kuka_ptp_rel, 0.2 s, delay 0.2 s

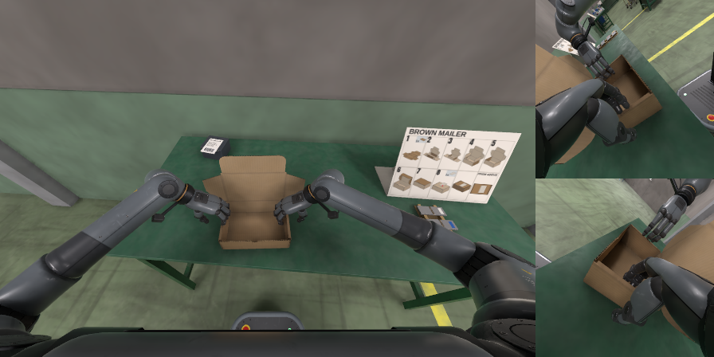R joints 27 52 -48 114 78 -61 -43, 451 -86 62, 0 -1 -100, -3 100 -1, 50, tips 17 14 124, 27 80 124, 6 80 124, -16 80 121. L joints 7 56 -21 122 83 -73 -51, 430 187 97, 1 0 -100, -3 100 -1, 41, tips 16 -18 124, 26 -75 125, 6 -75 124, -15 -75 121. Torso joints 765. Base. Head 0 49. Camera 127 0 667, 66 0 -75, 0 -100 0

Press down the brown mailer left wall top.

R: PTP_REL {A1 0.34, A2 0.87, A3 0.92, A4 1.81, A5 0.43, A6 -0.80, A7 1.61}
R: GRIP(50.0)
L: PTP_REL {A1 0.24, A2 0.52, A3 0.72, A4 0.91, A5 0.65, A6 -0.72, A7 0.97}
L: GRIP(41.7)
